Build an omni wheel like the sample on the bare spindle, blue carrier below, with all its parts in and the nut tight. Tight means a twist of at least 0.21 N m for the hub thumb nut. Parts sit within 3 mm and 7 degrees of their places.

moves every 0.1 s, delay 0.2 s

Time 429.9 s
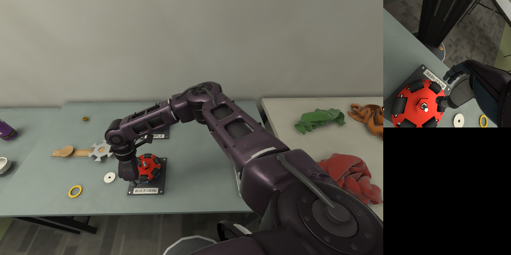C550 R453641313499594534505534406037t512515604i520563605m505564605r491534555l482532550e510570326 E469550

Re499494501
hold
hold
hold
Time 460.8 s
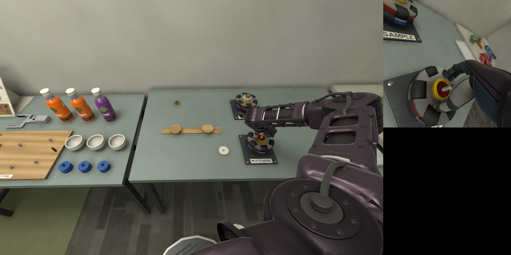C550 R580651361508599494588496548055t513505604i520572606m505573606r492535553l481534548e586564310 E469550

R499487500l500500501
R499493500
Rr500499501
hold
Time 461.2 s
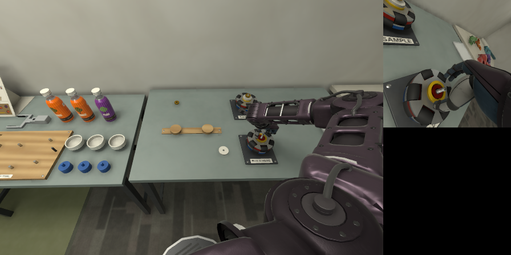C550 R580646362508600494588496548055t513505604i520572606m505573606r492535555l482534549e588562308 E469550

Rl501499500
R497497501500499500500i500501500m500501500
R492492505500497500500
R479493511501493501500
R463500517501488502500
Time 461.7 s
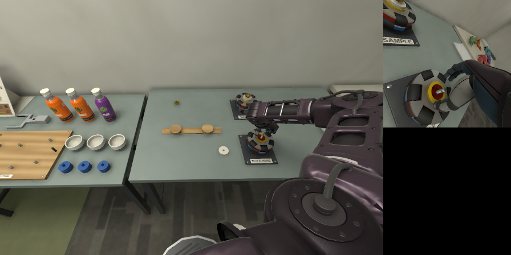C550 R579645362508599494587496549055t513505604i520573606m505573606r492534555l482533550e588562308 E469550

R452507515501485502500e480506517
R446513508502483502500e479506517
R447517497502482503500
R451521485502481503500
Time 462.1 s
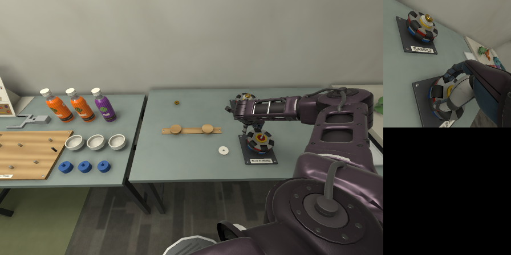C550 R564646368506600496577498563056t513505604i520573606m505574606r492534555l482533550e583564313 E469550

R458525476501482503500
R466528471501484503500
R475528473500487503500
R486526482500491502500
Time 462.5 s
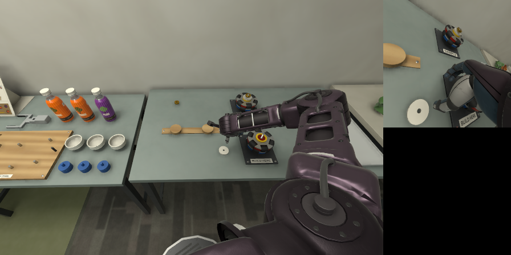C550 R544656362503600499558499582056t513505604i520573606m505574606r492534555l482533550e576568317 E469550

R494519491500495501500
R498509496500498501500
hold
R500499499
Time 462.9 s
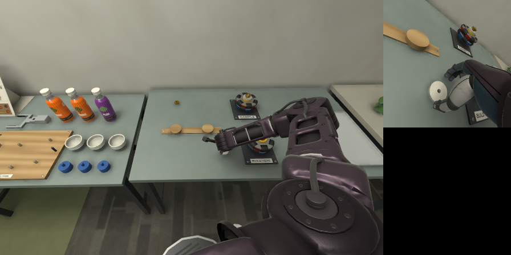C550 R539665355500600500548500588056t513505604i520573606m505574606r492534555l482533550e573574317 E469550

hold
R500502500
R500507500
R500510500
R501510500
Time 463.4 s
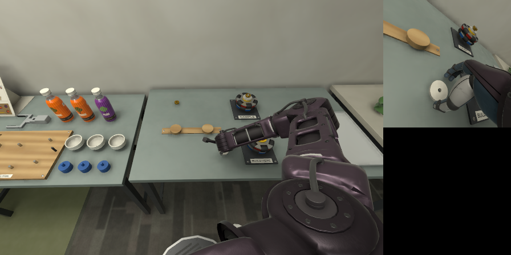C550 R539666355500600500548500588056t513505604i520573606m505574606r492534555l482533550e573574317 E469550

R501508499
R500505499
hold
hold
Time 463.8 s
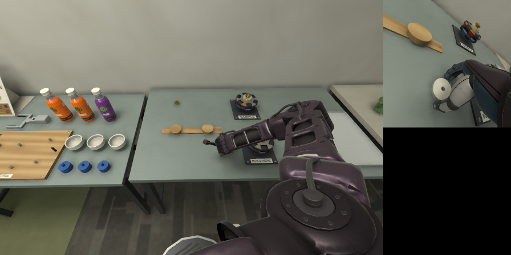C550 R539670355500600500548500588056t513505604i520573606m505573605r492534555l482533550e572577317 E469550

R499502499500500500500t500505500i500496500m501495500
hold
Rt500505500
Rt500505500i500496500m500495500
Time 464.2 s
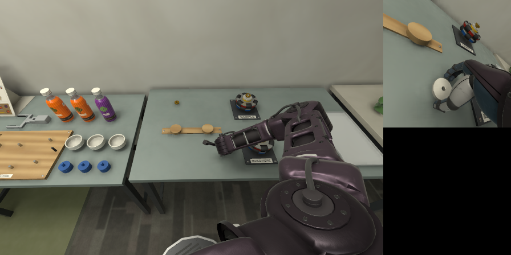C550 R539670355500600501548499588054t513506604i520572606m505572605r492534555l482533550e571577317 E469550

Rt500505500i500495500m500495500
Rt500505500
Rt500499500i500495500m500495500
Rt500499500i500495500m499500500
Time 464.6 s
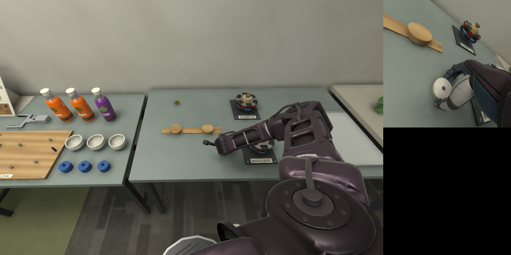C550 R539670355500600500548500588046t512509604i520569606m506567605r492534555l482533550e571577317 E469550

hold
Ri500494500m500501500
hold
hold
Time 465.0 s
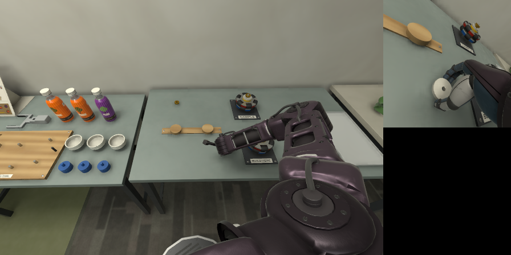C550 R539670356500600501548499588046t512508604i520567606m505566605r492534555l482533550e571577317 E469550

Ri499494499
hold
Rt500501500i499499499
Rt500506500i500498500m500498500r500500499
Rt501510500i500497500m500495500r500500497l500500498
R499500498i500496500
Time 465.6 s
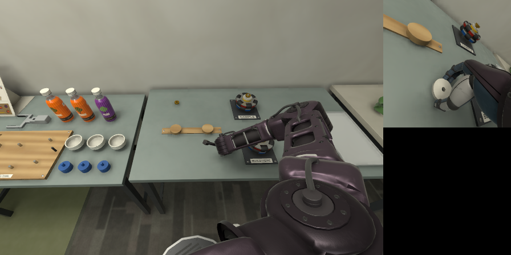C550 R539670355500600501548499588045t512508604i520564605m506567605r492534555l482533550e571577317 E469550

R499495499i499494499l501500498
R499490499t500509499i499493499r500500498l501500498e502492501
R499487499
R499488499
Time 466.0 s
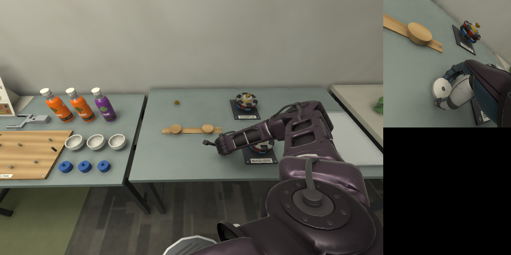C550 R539670355500600500548500588042t513510605i520565605m506565605r492534553l482533548e572577317 E469550

R499492500r500500498l500500498
hold
hold
Rm499496499r500501498l500501499
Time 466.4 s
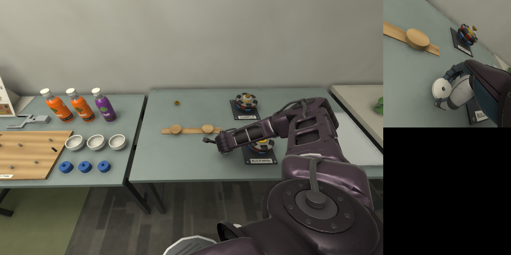C550 R539666355500600500548500588042t512510605i520564605m506565605r492533551l483533546e573574317 E469550

R501498500
R507488504500503500500
R516477509500506500500
R528470512500510499500
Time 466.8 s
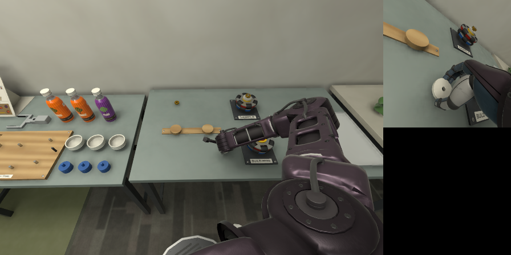C550 R540665355500600500548500588042t512510605i520564605m505565605r492534549l482534544e573574317 E469550

R537467513500513499500
R541466511500516499500
R544466509500518499500
R546469504499519499500
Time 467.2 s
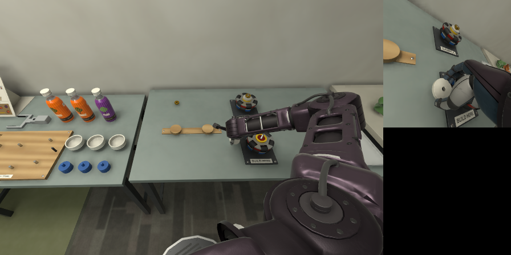C550 R552652361501600500562500579042t512510605i520564605m505565605r492534549l482534544e581567313 E469550

R546474500499518499500
R542481497500517499500
R535491495500515499500
R523503495500511499500
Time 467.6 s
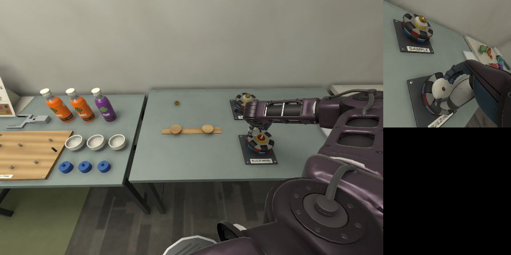C550 R572640363501600499580500559042t512510605i520564605m505565605r492534549l482534544e590560306 E469550

R512511496500506499500
R503509498
R500503499500501500500
hold
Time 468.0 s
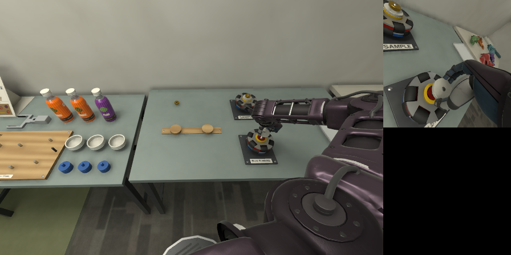C550 R581642361502600498588499548042t512510605i520564605m505565605r492534549l482534544e592559304 E469550

hold
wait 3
R498500500
hold
hold
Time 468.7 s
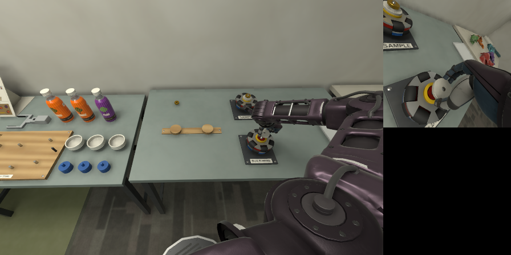C550 R581642361502600498588499548042t512510605i520564605m505565605r492534549l482534544e592560304 E469550

hold
R499501499
R499504499
R499506499
R500506499
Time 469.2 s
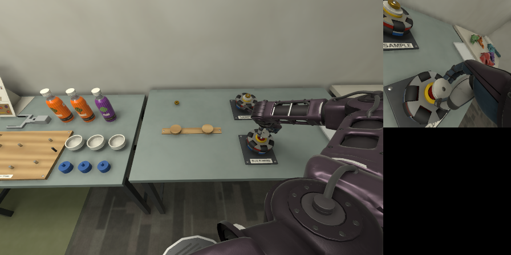C550 R580643361502600498588499548042t512510605i520564605m505565605r492534549l482534544e591560304 E469550

hold
R499502499
hold
hold
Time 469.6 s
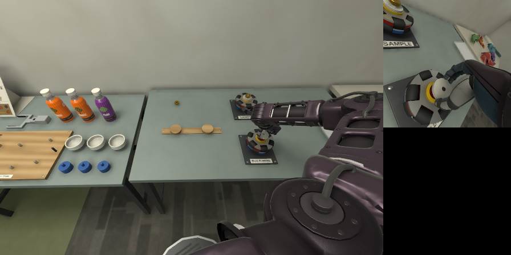C550 R581645361502600498588499548042t512510604i520564605m505565605r492534549l482534544e591561305 E469550

R499506499
R500512499
R500513499
R500510499
R500505499t499509499i500495500m501497499r500501499l500501499
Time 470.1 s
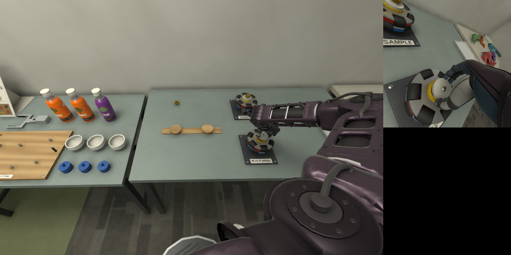C550 R581648361502600498588499548042t512510604i520564605m505565605r492534549l482534544e590562306 E469550

hold
R499500499
hold
Rt500506499i499496499m500497499
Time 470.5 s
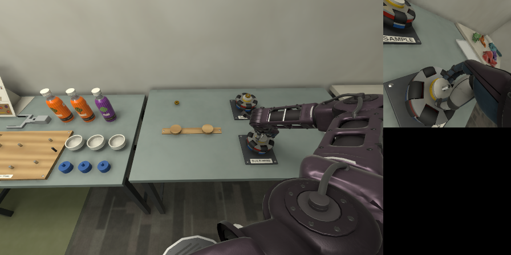C550 R581651361502600498588499548042t511510604i521564606m505565605r492535548l482534543e589563307 E469550

Rt500502500i500498500m500499500
Rt500499500i500501500m500501500
Rt500497500i500503500m500503500
Rt500495500i500505500m500505500
Rt501495500i499508500m500506500r500498502l500499501
Rt501499500i499505500m500504500r500499505l500499504
hold
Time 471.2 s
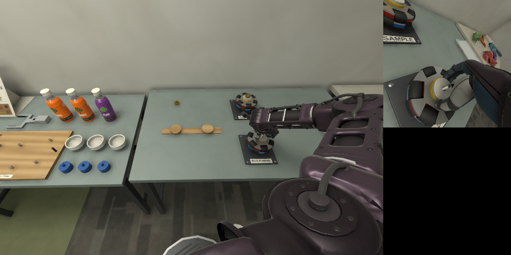C550 R581651361502600498588499548048t511507604i521567606m506568605r492535548l482535543e589563307 E469550

Rt501502500r500500503
Rr500500502
R499499500i500499499l500500501
R499498500r500500502l500500501
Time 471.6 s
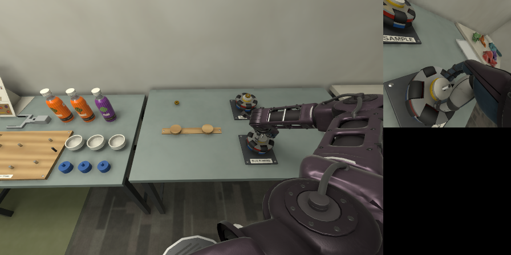C550 R581651361502600498588499548053t512507604i520572606m506572605r492534553l482534547e589563307 E469550

R499497500r500500502l501499503
R500494499
R500491499l500500501
R499487499
R499485499
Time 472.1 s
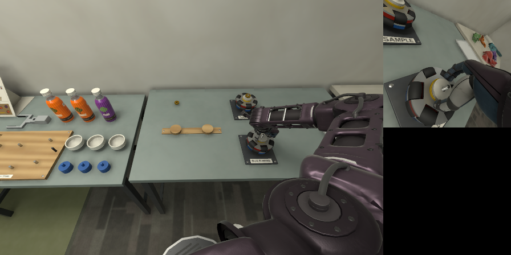C550 R581650361502600498588499548052t513507604i520571605m506572605r492534555l482533550e589563306 E469550

R499490499l500500501
R499496499
hold
hold
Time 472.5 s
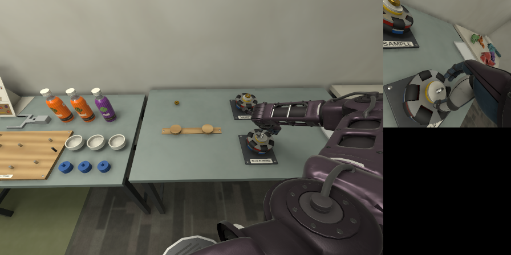C550 R581645361502600498588499548052t513507604i520571605m506572605r492534555l482533550e591561305 E469550

R500490500
R500481500
R499479499
R499482499
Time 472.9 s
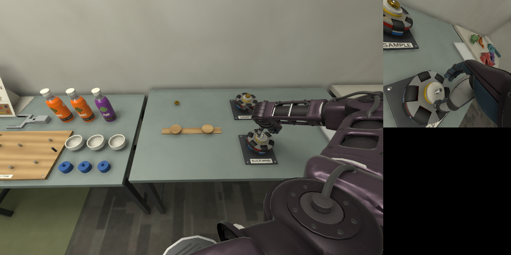C550 R581642361502600498588499547052t513507604i520571605m506572605r492534555l482533550e591560304 E469550

R499489499
hold
hold
hold
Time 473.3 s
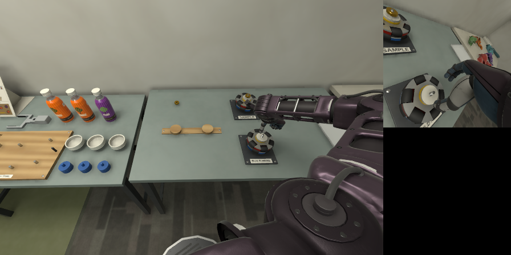C550 R581636361502600498588499548052t513507604i520571605m506572605r492534555l482533550e594558302 E469550

B502498503
B506494513
R499500501 B513488528
B520482542
B525477553
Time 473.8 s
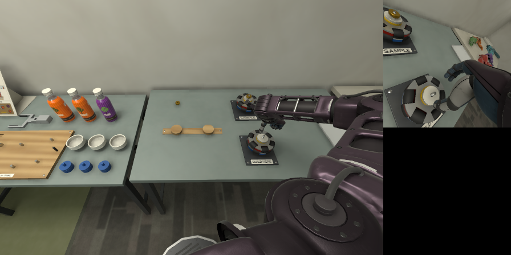C550 R581636361502600499588499548052t513507604i520571605m506572605r492534555l482533550e594558303 E469550

B530473563
B534470570
B536469574
B535470573
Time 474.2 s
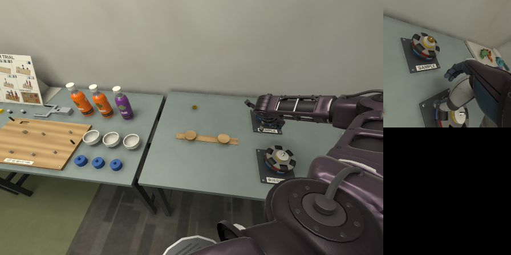C550 R581636361501600498588499548052t513507604i520571605m506572605r492534555l482533550e593558302 E469550

B534470571
B531472565
B526477556
B521482544
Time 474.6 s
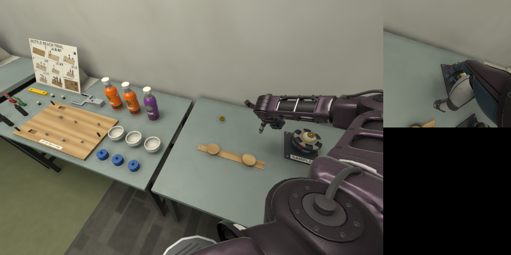C550 R581636361502600498588499548052t513507604i520571605m506572605r492534555l482533550e593558302 E469550

B514487530
B507493515
hold
hold
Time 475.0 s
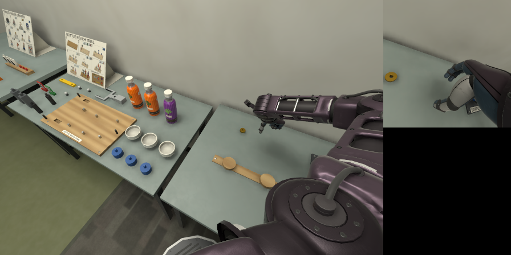C550 R581636360502600498588499548052t513507604i520571605m506572605r492534555l482533550e594558301 E469550

hold
R499500500
hold
hold
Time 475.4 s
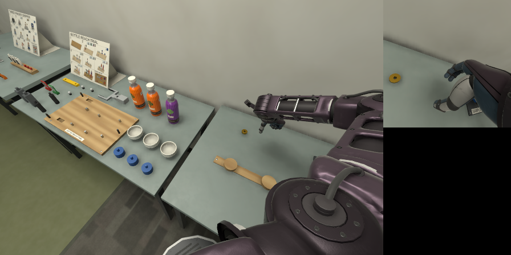C550 R581636361502600498588499548052t513507604i520571605m506572605r492534555l482533550e594558302 E469550

hold
R498500501500499500500t500502500i500498500m500499500
R494506509500493500500t500505500i500497500m500498500
R490513519500487500500t501517499i500491500m499492499r500500499l500500498
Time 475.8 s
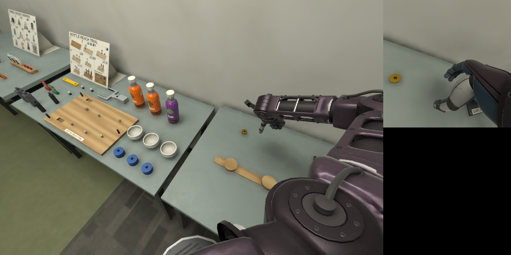C550 R581636361502600498588499548052t513507604i520571605m506572605r492534555l482533550e594558302 E469550

R486520528501484500500t500506500i500497501m500498500r499500500l500500499
R484525534501483500500t501516498i499491500m500492499r500500498l500500498
R483529534501483501500t500493500i500503500m500501500r500500501l500500501
R483532531501483501500i500503500m500501501
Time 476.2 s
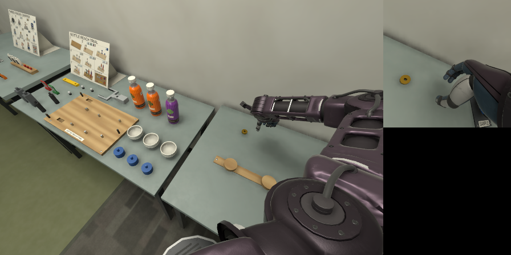C550 R577641368502600499580500560036t513518604i520565605m505567605r492534555l482533549e590561306 E469550

R486533524501483500500t499490501
R490533517501484500500
R494528509501486501500
R498521503501488501500
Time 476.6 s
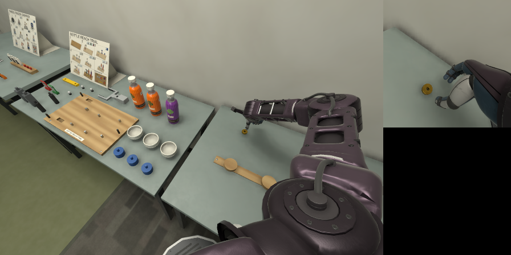C550 R571655381501600499562500578042t513513604i520567605m505567605r492534555l482533550e579569314 E469550

R499510500501492500500
hold
R499500499
hold
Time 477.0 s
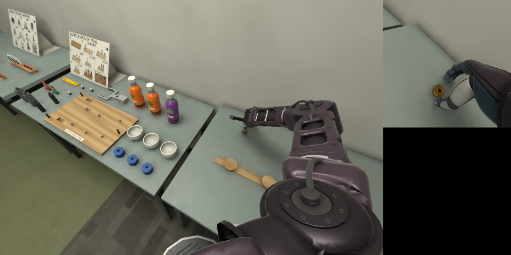C550 R570664384500600500548500588044t512511605i520568605m505568606r492534556l482533550e575575315 E469550

hold
R501505499
R502510499
R501511499
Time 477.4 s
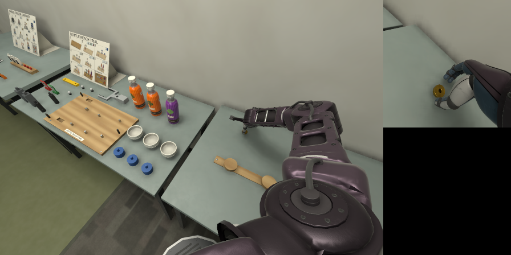C550 R570664384500600500548500588044t512511605i520568605m505568606r492534556l482533550e575575315 E469550

R499509499
R499507499
R500504499e495502503
hold
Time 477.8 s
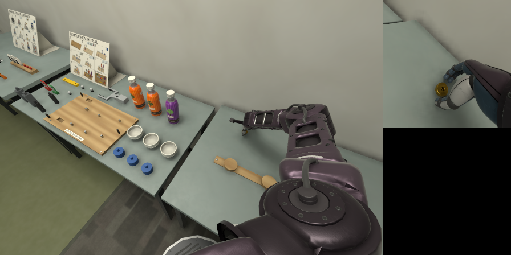C550 R570669384500600500548500588044t512511605i520568605m505568606r492534556l482533550e573578316 E469550

hold
hold
hold
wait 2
R500499498
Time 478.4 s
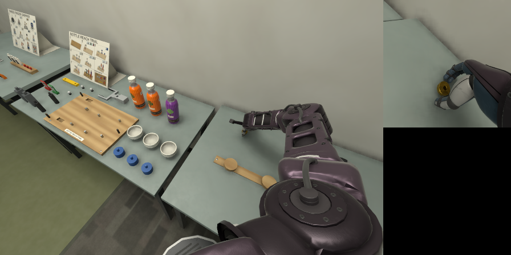C550 R570670384500600500548500588044t512511605i520568605m505568606r492534556l482533550e572578316 E469550

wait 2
R499499499
hold
Rt500506500i500495500m500494500
hold
Ri500495500m500494500
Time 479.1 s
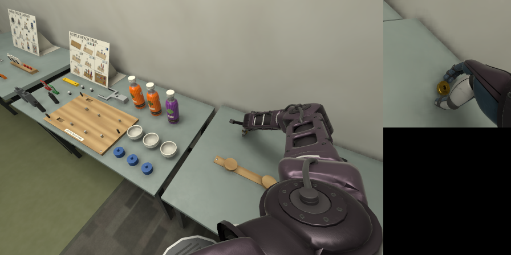C550 R570670384501600500548500588044t512511605i520568605m505567606r492534556l482533550e572578316 E469550

Rt500504500i500495500m500494500
Rt500504500i500495500m500494500
Rt500504500i500495500m500494500
Rt500504500i500495500m500494500
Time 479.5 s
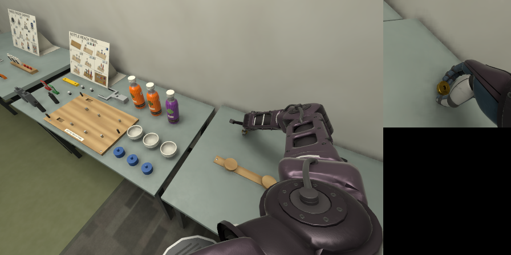C550 R570670384500600500548500588030t513518605i520561605m505559606r492534556l482533550e572578316 E469550

Rt500499500i500495500m500499499
Rt500504499i500498499m500497498
Rt501512497i500496498m500494497r500500498l501500499
Rt502521495i499494498m500491497l501500498
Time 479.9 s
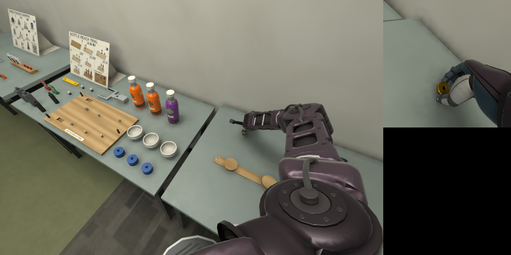C550 R570670384500600500548500588026t513518605i520556606m505556605r492534556l482533550e572578316 E469550

Rt502522494i499492498m499490497r500500497
Ri499491498l501500498
R499492499t501519494i499490497m499489496r500500498l500500498
R499481499i498489497m500490496r500500498l500500498
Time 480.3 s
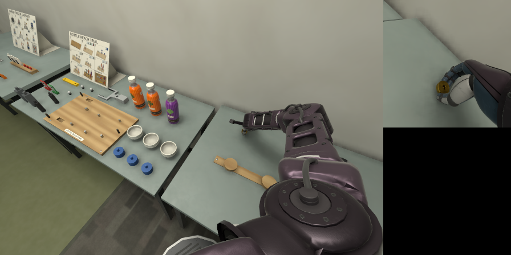C550 R570670384500600500548500588023t513521604i520557605m505556605r492534553l482533548e572578316 E469550

R500468499t500512496i498492498m500493497r500500498l500500498
R501459498r500500498l500500498
R501453497t501514496r500500498
R499451498t501517496i499492498r500500498l500501498
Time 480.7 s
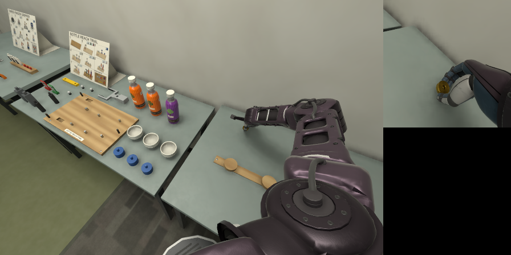C550 R570660384501600500548500588023t513521604i520557605m505555605r492533551l482533546e576573315 E469550

R498454499t501519495i499491498m500492497r500501498
R499460499t501520495
R500467499i499490497m500491497l500501499
R500474499r499501499
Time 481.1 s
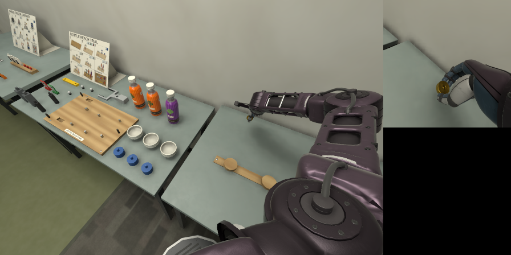C550 R570641383501600500548499588022t513521604i520557605m504555605r492534548l482534544e585563310 E469550

R499483500
R499492500
hold
Rt501513496i499493498m501494498r500501499
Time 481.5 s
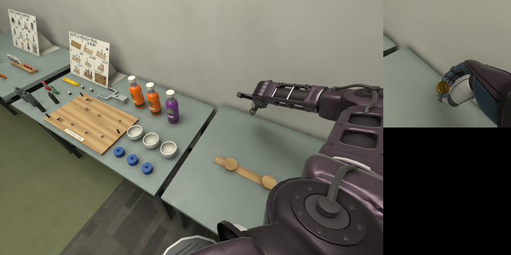C550 R570632383500600500548500588022t512521604i520557605m504555605r491535548l482535543e589559308 E469550

hold
B498501497
Rr500501500 B492505487
B484511472
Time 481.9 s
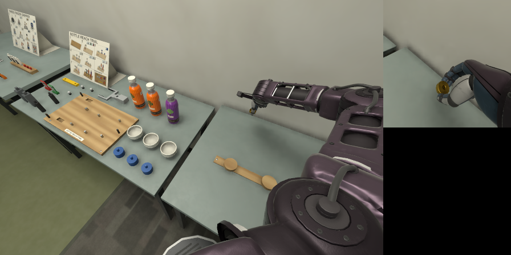C550 R570631383500600500548500588023t512520604i520556605m505555606r491536547l482535543e589559307 E469550

R500497495 B475517457
B469521446
B464525437
B460528431
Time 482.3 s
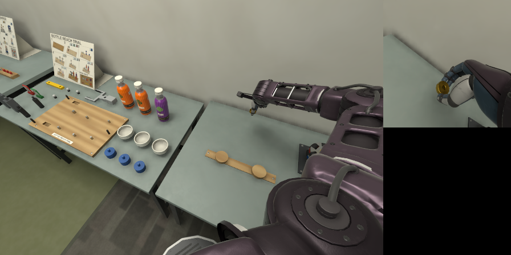C550 R570632382501600500548500588023t512520604i520556605m506555606r491536547l482535543e587559310 E469550

B458530426
B459529427
Rt502514497 B461528430
B464526436
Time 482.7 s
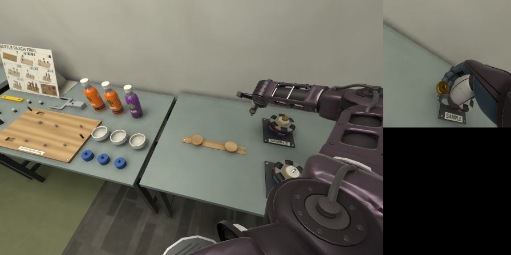C550 R570631383500600500548500588023t512520604i520556605m506555606r491536547l482535543e586559312 E469550

B469522447
B476516459
B484510473
B493505487
